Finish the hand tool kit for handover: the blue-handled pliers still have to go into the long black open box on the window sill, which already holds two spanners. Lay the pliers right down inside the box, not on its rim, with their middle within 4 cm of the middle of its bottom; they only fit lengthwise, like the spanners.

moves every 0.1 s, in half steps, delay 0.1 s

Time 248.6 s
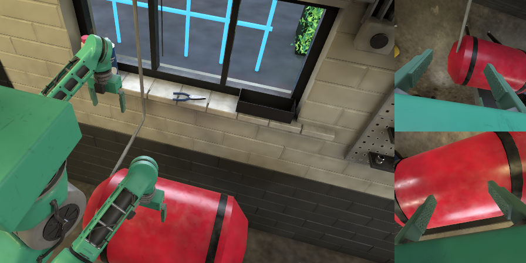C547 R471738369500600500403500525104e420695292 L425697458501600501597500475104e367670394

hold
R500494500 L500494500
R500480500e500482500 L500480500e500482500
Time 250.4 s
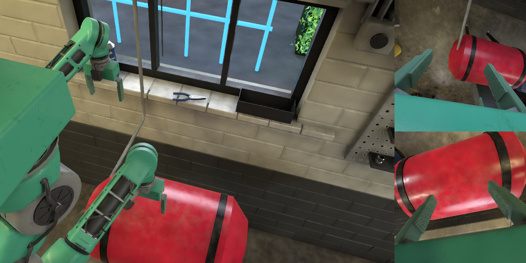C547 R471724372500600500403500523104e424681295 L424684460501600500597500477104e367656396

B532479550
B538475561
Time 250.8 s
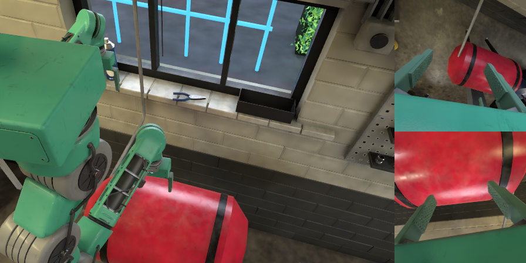C547 R476724397500600500400500508104e441681316 L415684477501600501600499492104e369656405

B550468579
B551468581
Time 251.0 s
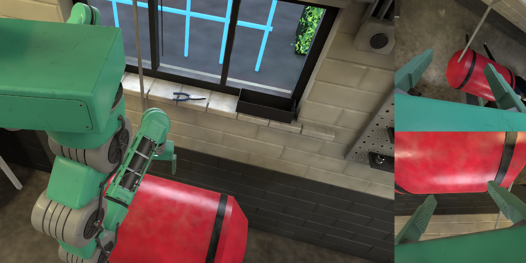C547 R476724415500600500400500497104e451681331 L408684488501600501600499502104e369656412

B551468581
B549470577
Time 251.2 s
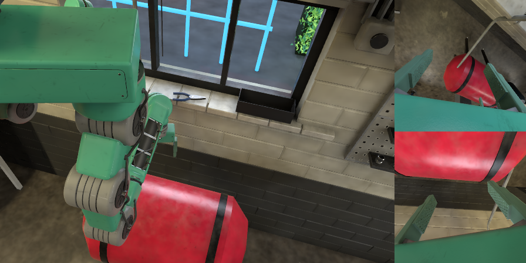C547 R475724434500600500401500486104e460681348 L398684499501600501599499514104e369656419

B546473571
B541477564
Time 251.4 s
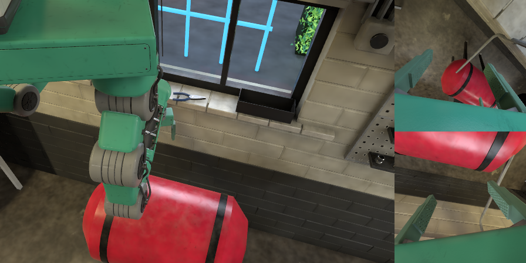C547 R472724452500600500403500475104e466681364 L388684508501600501597499525104e368656425

B534481553
B526484541
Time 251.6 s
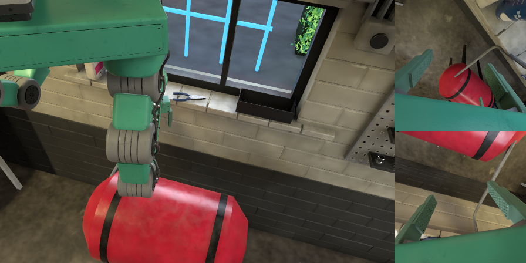C547 R467724467500600500406500467104e468681377 L379684515500600501594499533104e366656430

B518488529
B509493516
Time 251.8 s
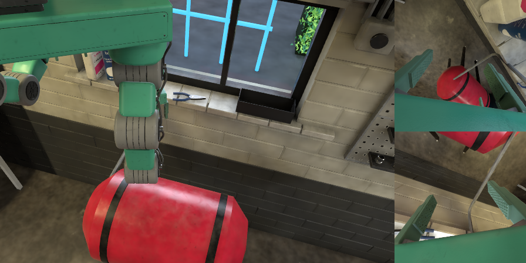C547 R463724475500600500408500461104e470681384 L373684519500600501592499538104e365656432

hold
hold
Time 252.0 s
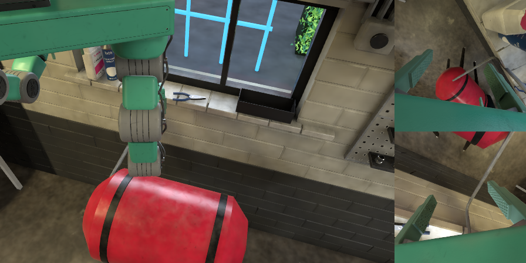C547 R462724478500600500408500460104e470681386 L371684520500600501592499540104e365656433

hold
hold
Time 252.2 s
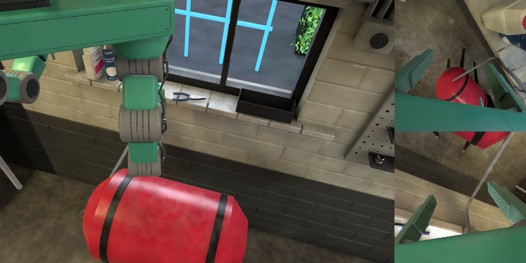C547 R462724477500600500408500460104e470681385 L371684519500600501592499540104e365656433

R502500502500498500460
R511498508500492500460
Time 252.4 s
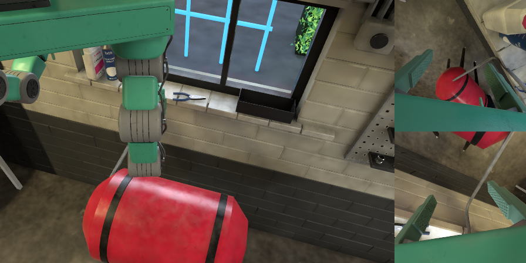C547 R462724477500600500409500460104e470681385 L371684519500600501592500540104e365656433

R523494519500484500460
R545490539500468500500
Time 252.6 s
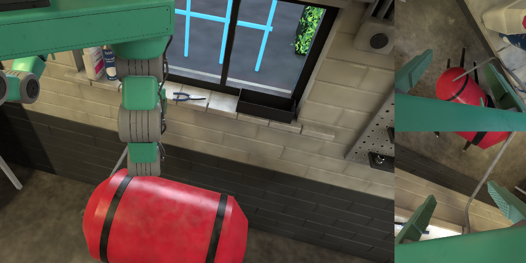C547 R464724479500600500411499455104e469681387 L371684519500600501592500540104e365656433

R564488557500454500500
R583486569500444500460
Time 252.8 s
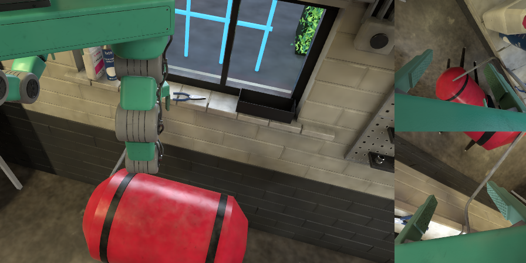C547 R470722484499600499418499443093e467682393 L371684519500600501592499540104e365656433

R592486571500438498460
R596488575502434498460
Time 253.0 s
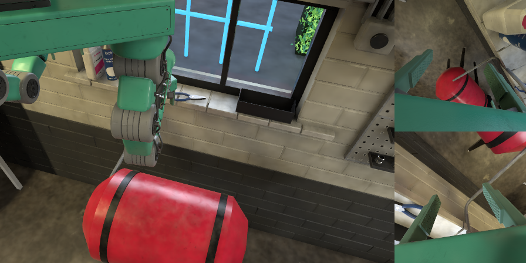C547 R479721491499600499432499427075e466682401 L371684519500600501592499540104e365656433

R593492579502432498500
R593498581500432498500
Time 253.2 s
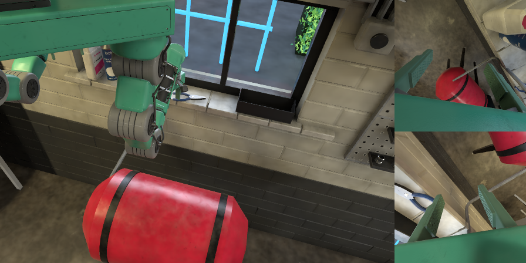C547 R488720499499600500450499413057e467682410 L371684519500600501592499540104e365656433

R592500583500434498500
R587502578502438498500
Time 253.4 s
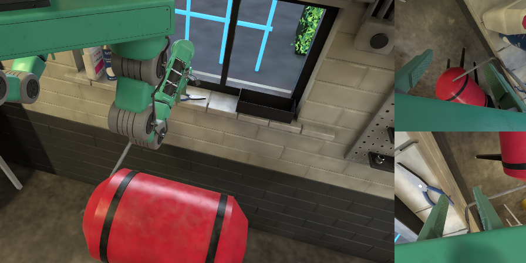C547 R497720507500600499471499404044e470681420 L371684519500600501592499540104e365656433

R577504568502444498500
R556506547502458498500
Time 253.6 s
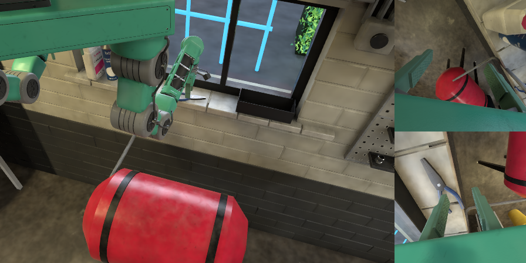C547 R505721514500600500490500400044e473679428 L371684519500600501592499540104e365656433

R536506533500472498500
R515504515500486500500
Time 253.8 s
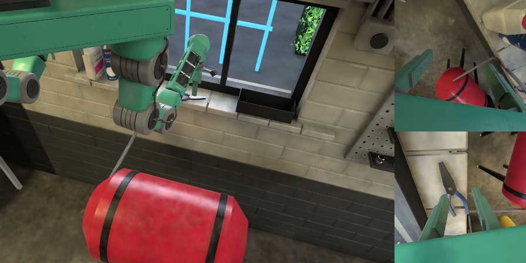C547 R510721517500600500501500400044e475678432 L371684519500600501592499540104e365656433

hold
hold
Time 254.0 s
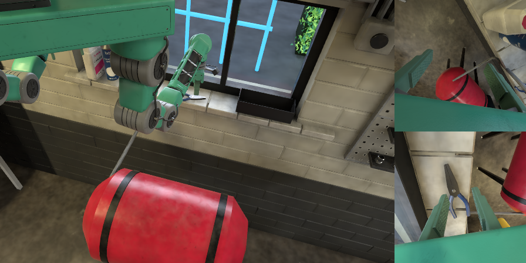C547 R510721518500600499503499400044e476678433 L371684519500600501592499540104e365656433

hold
hold
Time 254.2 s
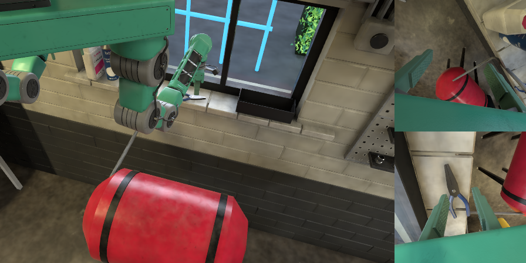C547 R510721518500600500503500400044e476678433 L371684519500600501592500540104e365656433

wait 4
R497512504500502500500
R494524511500504500500
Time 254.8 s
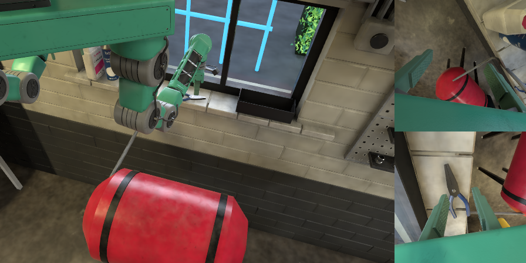C547 R510722518500600500503500400044e476678433 L371684519500600501592500540104e365656433

R490542520500506500500
R489550526500508498500
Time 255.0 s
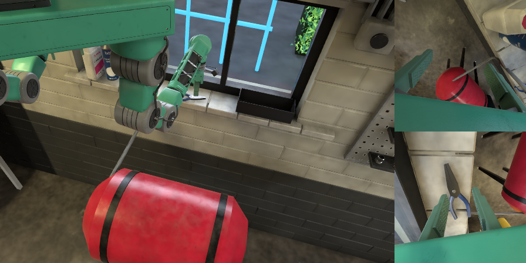C547 R509725519500600499501499400044e476679433 L371684519500600501592500540104e365656433

R490552520
R491546513502504500460
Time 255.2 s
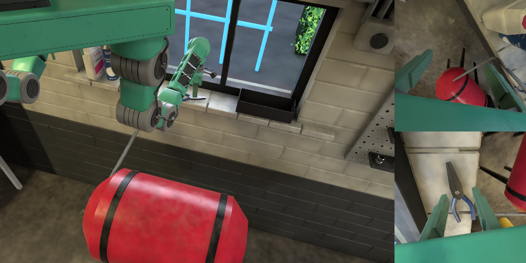C547 R508730522500600499499499400044e476680435 L371684519500600501592500540104e365656433

R497538506502502500460
R500530502502500500460
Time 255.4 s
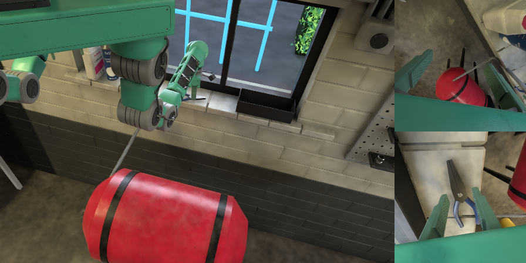C547 R508734523500600500498500400044e475681435 L371684519500600501592500540104e365656433

hold
R502506498500500500460
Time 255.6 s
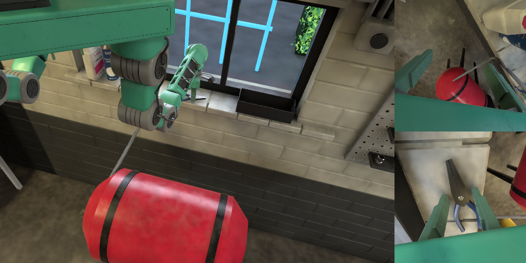C547 R508737523500600500498500400038e475681434 L371684519500600501592500540104e365656433

R500500500
hold
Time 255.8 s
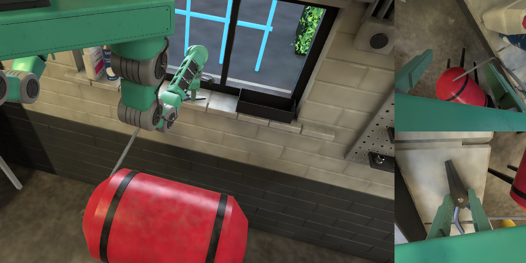C547 R508737523500600500498500400026e475681434 L371684519500600501592500540104e365656433

hold
hold
